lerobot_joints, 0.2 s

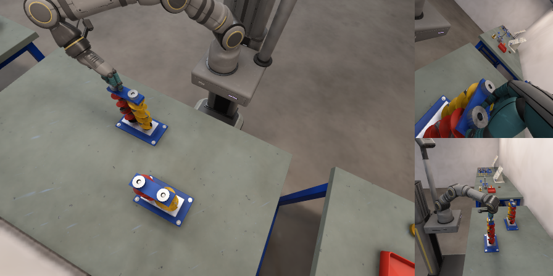R joints 41 45 2 53 30 102 -121, 459 -227 1013, 0 0 -100, 12 99 0, 24, tips 13 14 104, 12 66 106, 5 36 62. Torso joints 524. Base. Camera 707 188 1502, -41 -12 -90, -44 89 8
{"j1.pos": 40.7, "j2.pos": 44.5, "j3.pos": 1.7, "j4.pos": 53.0, "j5.pos": 30.1, "j6.pos": 102.5, "j7.pos": -121.2, "grip.pos": 30, "thumb_x.pos": 12.7, "thumb_y.pos": 13.9, "thumb_z.pos": 104.4, "index_x.pos": 12.4, "index_y.pos": 65.6, "index_z.pos": 105.7, "middle_x.pos": 4.8, "middle_y.pos": 36.3, "middle_z.pos": 62.0, "t1.pos": 524.1, "forward.pos": 0.0, "left.pos": 0.0, "turn_left.pos": 0.0}

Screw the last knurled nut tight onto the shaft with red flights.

{"j1.pos": 40.5, "j2.pos": 45.4, "j3.pos": 1.9, "j4.pos": 51.5, "j5.pos": 29.3, "j6.pos": 103.9, "j7.pos": -122.4, "grip.pos": 31, "thumb_x.pos": 12.6, "thumb_y.pos": 13.2, "thumb_z.pos": 104.4, "index_x.pos": 12.3, "index_y.pos": 65.5, "index_z.pos": 105.7, "middle_x.pos": 4.8, "middle_y.pos": 36.3, "middle_z.pos": 61.7, "t1.pos": 524.2, "forward.pos": 0.0, "left.pos": 0.0, "turn_left.pos": 0.0}
